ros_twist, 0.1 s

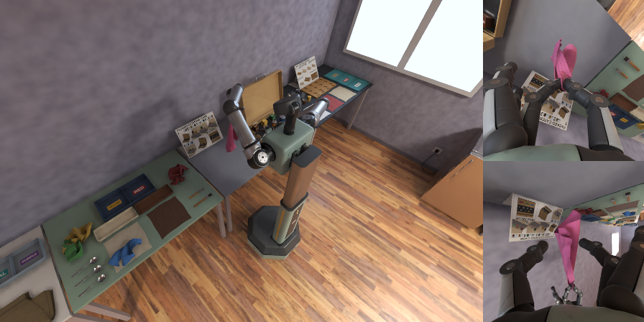R 471 -174 260, 56 70 -45, -78 63 -1, 50, tips 0 -35 145, 23 103 129, 0 33 146, -23 101 131. L 589 -3 473, 0 0 -100, -50 87 0, 0, tips 0 7 144, 23 -78 145, 0 -5 148, -23 -77 145. Base. Camera -516 891 1618, 49 -43 -76, -67 -74 -1

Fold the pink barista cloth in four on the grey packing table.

right_twist: {linear: {x: 0.037, y: 0.110, z: -0.010}, angular: {x: 0.15, y: -0.17, z: -0.47}}
right_gripper: {position: 0.045}
right_thumb: {thumb_x: 0.000, thumb_y: 0.022, thumb_z: 0.000}
right_index: {index_x: 0.000, index_y: -0.013, index_z: 0.014}
right_middle: {middle_x: 0.000, middle_y: -0.030, middle_z: 0.000}
right_ring: {ring_x: 0.000, ring_y: -0.016, ring_z: 0.016}
left_twist: {linear: {x: 0.003, y: 0.003, z: 0.001}, angular: {x: 0.00, y: 0.00, z: 0.00}}
left_gripper: {position: 0.000}
left_thumb: {thumb_x: 0.000, thumb_y: 0.000, thumb_z: 0.000}
left_index: {index_x: 0.000, index_y: 0.000, index_z: 0.000}
left_middle: {middle_x: 0.000, middle_y: 0.000, middle_z: 0.000}
left_ring: {ring_x: 0.000, ring_y: 0.000, ring_z: 0.000}
cmd_vel: {linear: {x: 0.000, y: 0.000}, angular: {z: 0.00}}
